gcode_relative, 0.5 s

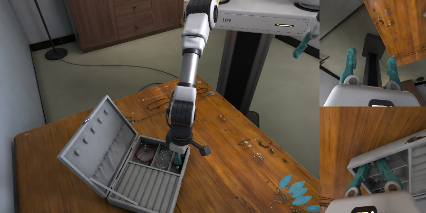R 607 -176 726, 7 1 -100, 99 -13 7, 18. L 402 134 1033, 0 0 -100, 0 -100 0, 72. Camera 1028 -94 1357, -69 -24 -68, -30 95 -3

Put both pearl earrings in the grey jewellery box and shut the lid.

T1 G91 G1 X-3.0 Y-6.6 Z49.3 A1.2 B-0.2 C-1.3 S17.8
